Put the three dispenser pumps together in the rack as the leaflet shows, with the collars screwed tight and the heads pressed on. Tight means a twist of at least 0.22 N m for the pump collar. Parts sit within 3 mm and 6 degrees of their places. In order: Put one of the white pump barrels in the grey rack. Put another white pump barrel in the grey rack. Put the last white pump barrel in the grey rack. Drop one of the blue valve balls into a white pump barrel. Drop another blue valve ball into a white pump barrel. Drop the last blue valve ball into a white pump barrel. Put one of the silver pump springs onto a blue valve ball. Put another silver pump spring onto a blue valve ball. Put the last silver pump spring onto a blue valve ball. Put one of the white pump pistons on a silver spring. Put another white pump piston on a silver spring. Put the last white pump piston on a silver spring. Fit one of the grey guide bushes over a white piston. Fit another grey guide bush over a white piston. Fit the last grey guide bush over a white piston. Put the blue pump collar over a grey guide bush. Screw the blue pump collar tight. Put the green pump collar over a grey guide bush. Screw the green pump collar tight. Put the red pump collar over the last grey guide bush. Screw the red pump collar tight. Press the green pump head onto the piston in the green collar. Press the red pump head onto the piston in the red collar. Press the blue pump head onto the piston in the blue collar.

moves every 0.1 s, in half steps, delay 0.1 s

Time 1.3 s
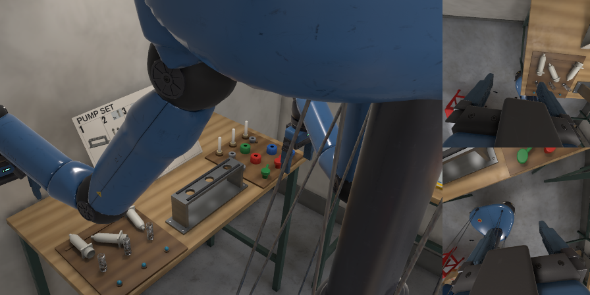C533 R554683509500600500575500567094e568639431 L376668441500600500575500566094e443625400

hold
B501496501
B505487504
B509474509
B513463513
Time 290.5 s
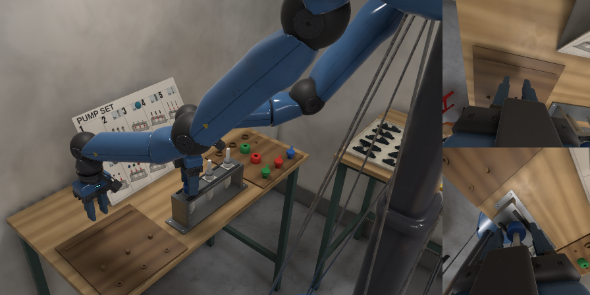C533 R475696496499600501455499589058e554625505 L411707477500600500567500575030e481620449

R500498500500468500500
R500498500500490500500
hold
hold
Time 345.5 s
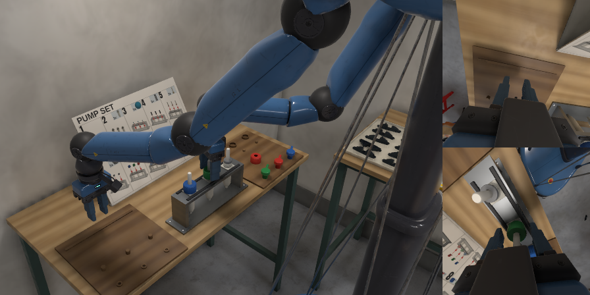C533 R489695512500600499548499412058e569633511 L411707477500600500567500575030e481620449

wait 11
R500498500500490500500
R500498500500466500500
R500500500500448500500
R502500499500440500500
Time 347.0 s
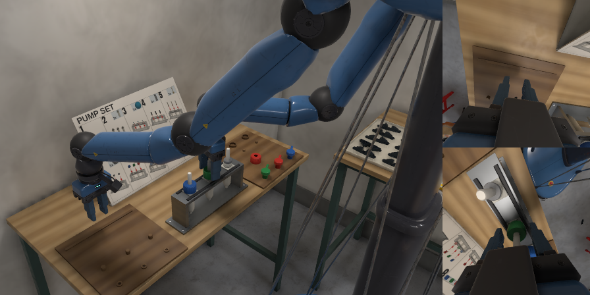C533 R489695512500600499562499421058e569633511 L411707477500600500567500575030e481620449

R502500499500440500500
R500500500500440500500
R500500500500440500500
R500498500500440500500
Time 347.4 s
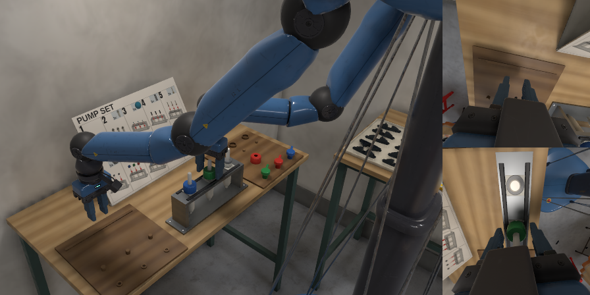C533 R489695512500600499590499457058e569633511 L411707477500600500567500575030e481620449

R502498499500440500500
R500500500500438500500
R500500500500438500500
R500498500500440500500
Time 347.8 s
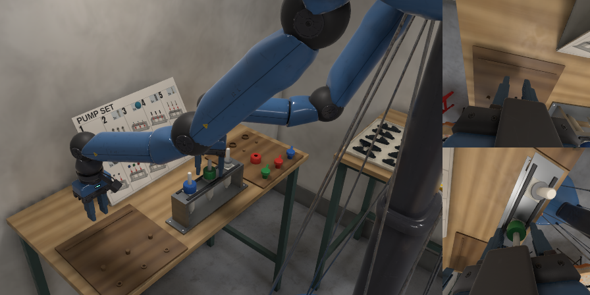C533 R489695512501600500600499503058e569633511 L411707477500600500567500575030e481620449

R501500502499440498500
R501500502499440498500
R500500500500440500500
R500500500500440500500
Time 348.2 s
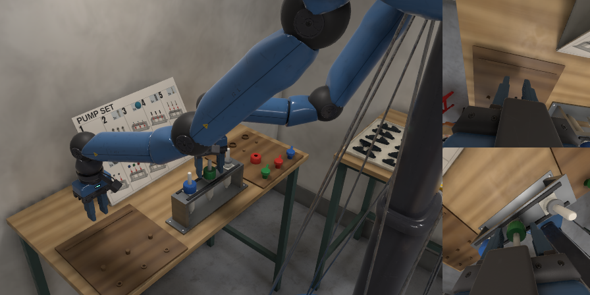C533 R489695512501600500588499547058e569633511 L411707477500600500567500575030e481620449

R500500500500440500500
R500498500500440500500
R502498499500440500500
R502500499500440500500
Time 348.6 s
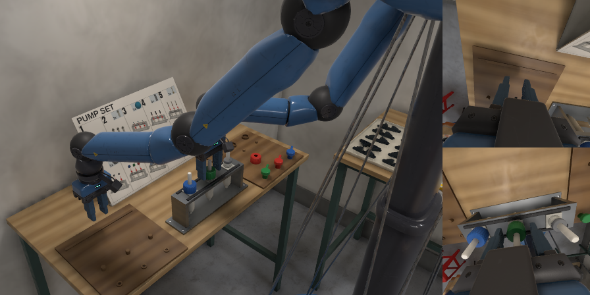C533 R489695512501600500558499582058e569633511 L411707477500600500567500575030e481620449

R500500500500440500500
R500500500500440500500
R500498500500440500500
R502500499500438500500
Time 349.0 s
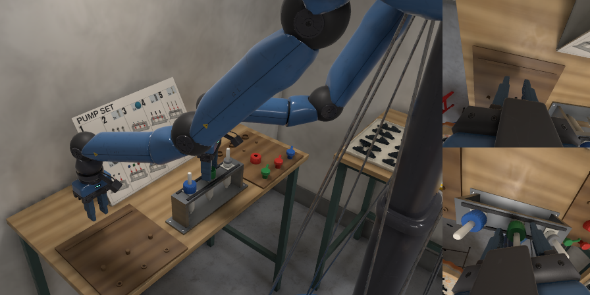C533 R489695512501600501515499599058e569633511 L411707477500600500567500575030e481620449

R502500499500438500500
R500500500500440500500
R500498500500440500500
R501498502500450500500
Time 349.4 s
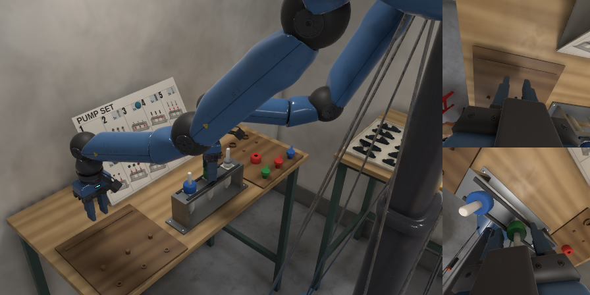C533 R489695512501600501469499595058e569633511 L411707477500600500567500575030e481620449

R501500502500474500500
hold
hold
R500498500500500500500
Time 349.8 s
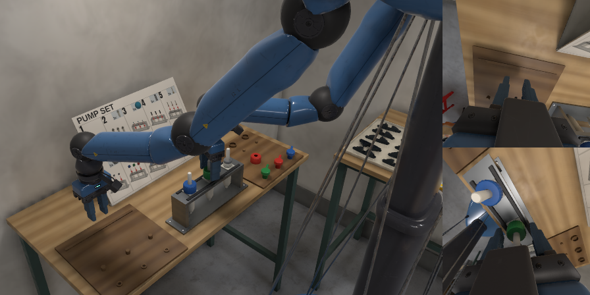C533 R489695512500600501452499588058e569633511 L411707477500600500567500575030e481620449

hold
R499500498
hold
hold
R500498500500500500496
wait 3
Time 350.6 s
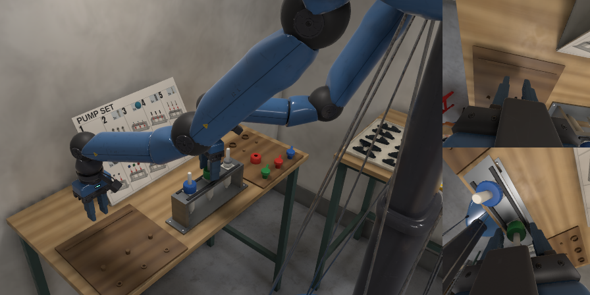C533 R489695512500600501452499588058e569633511 L411707477500600500567500575030e481620449

R500500500500500500496
hold
R500500500500500500496
hold
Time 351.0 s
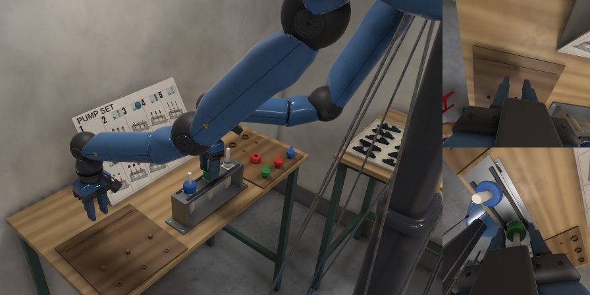C533 R489695512501600501452499588046e569633511 L411707477500600500567500575030e481620449

R503500500500500500496
hold
R500498500500500500496
hold
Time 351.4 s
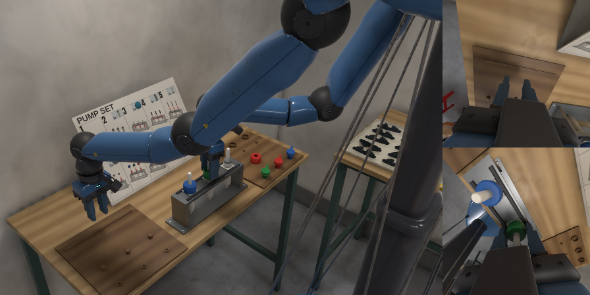C533 R489695512501600501452499588038e569633511 L411707477500600500567500575030e481620449

R500500500500500500496
R500500500
hold
hold
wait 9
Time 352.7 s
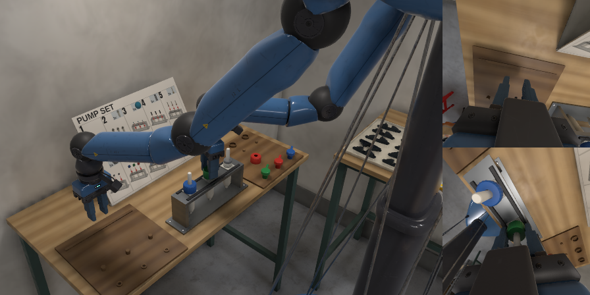C533 R489695512501600501452500588038e569633511 L411707477500600500567500575030e481620449

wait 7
R500500500500512500500
R500500500501544502500
R500500500501568502500
R500500500500576500500
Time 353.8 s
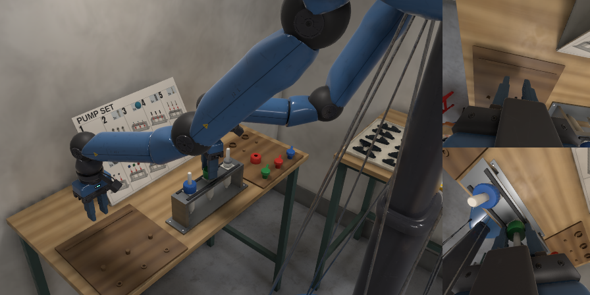C533 R489695512500600501473499596038e569633510 L411707477500600500567500575030e481620449

R500500500500578500500
R500500500500580500500
R500500500500578500500
R500500500500578500500
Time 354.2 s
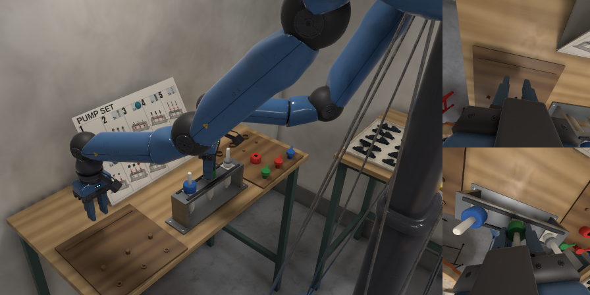C533 R489695512501600501532499595038e569633511 L411707477500600500567500575030e481620449

R500500500500578500500
R500500500500578500500
R500500500500578500500
R500500500501578502500
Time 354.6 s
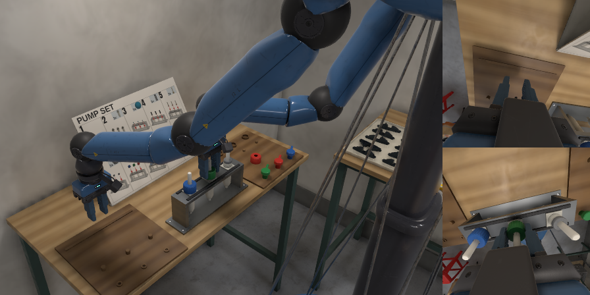C533 R489695512502600500579499561038e569632511 L411707477500600500567500575030e481620449

R500500500501578502500
R498500501500578500500
R498500501500580500500
R500500500501580502500
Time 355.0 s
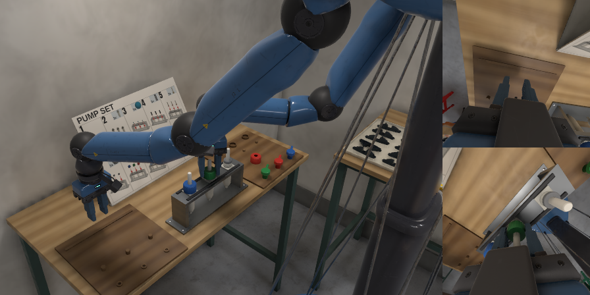C533 R489695512502600500600498506038e568632511 L411707477500600500567500575030e481620449

R500500500501578502500
R500500500500578500500
R500498500500578500500
R500498500501578502500
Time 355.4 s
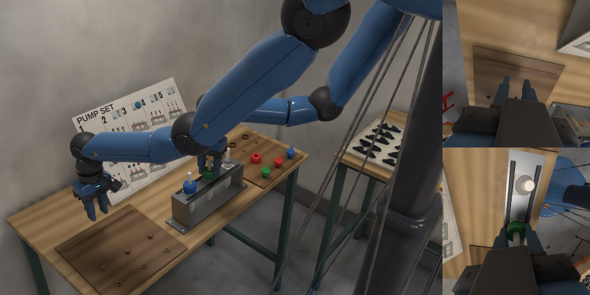C533 R489695512501600499585499448038e569633511 L411707477500600500567500575030e481620449

R500500500501578502500
R498500501500566500500
R500500500500536500500
hold
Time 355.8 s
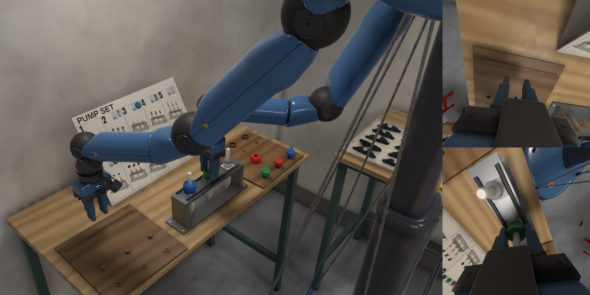C533 R489695512501600499549499413038e569633511 L411707477500600500567500575030e481620449

hold
R500500500500500500520
hold
hold
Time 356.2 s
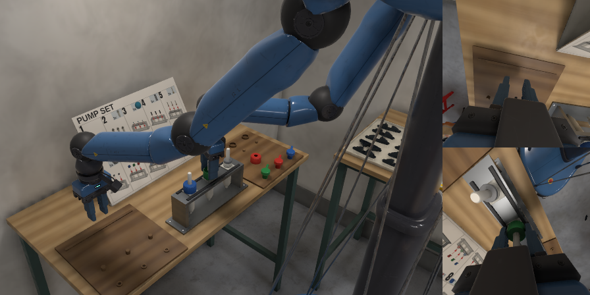C533 R489695512500600499547499412040e569633511 L411707477500600500567500575030e481620449

hold
hold
hold
hold
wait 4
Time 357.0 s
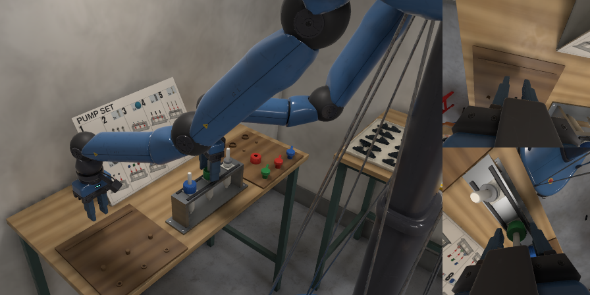C533 R489696512500600499547499412058e569633511 L411707477500600500567500575030e481620449

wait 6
R500498500500490500500
R500498500500466500500
R500500500500448500500
R502500499500440500500
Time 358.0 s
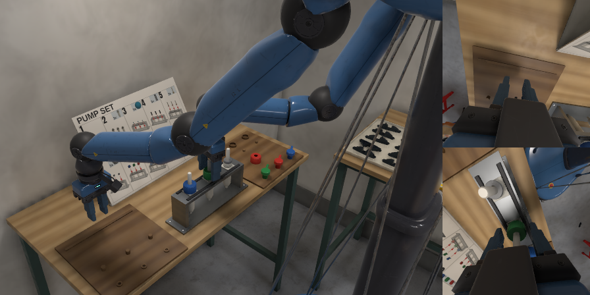C533 R489695512500600500566499425058e569633511 L411707477500600500567500575030e481620449

R502500499500438500500
R501500502500440500500
R501500502500440500500
R500498500500440500500
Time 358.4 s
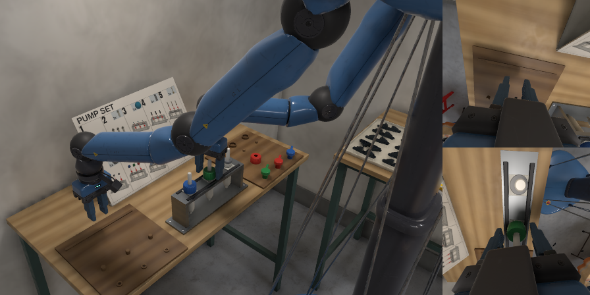C533 R489696512501600500593499462058e569633511 L411707477500600500567500575030e481620449

R500498500500440500500
R500500500500440500500
R502500499500440500500
R502500499500440500500
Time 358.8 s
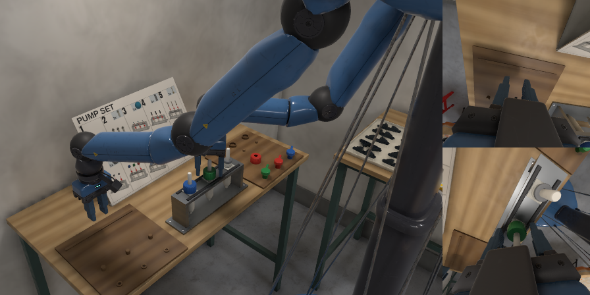C533 R489695512501600500600499508058e569633511 L411707477500600500567500575030e481620449

R500500500499440498500
R500500500499440498500
R500498500500438500500
R500498500500438500500
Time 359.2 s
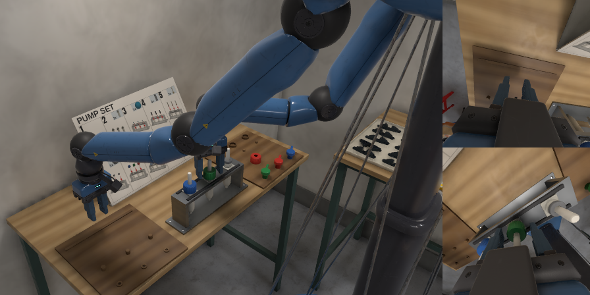C533 R489695512501600500585499552058e569633511 L411707477500600500567500575030e481620449

R500500500500440500500
R500500500500440500500
R500500500500440500500
R500498500500440500500
